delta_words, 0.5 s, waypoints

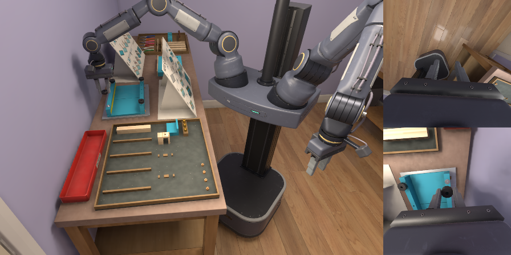R -404 570 996, 1 100 0, -99 1 -15, 28. L 388 572 518, 0 100 0, -90 0 -44, 39. Base. Camera 713, 0 62 78, 100 0 0

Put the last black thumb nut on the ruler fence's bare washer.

R left 2 down 26 tipleft 1 close 8 L right 0 tipaway 0 B500500500
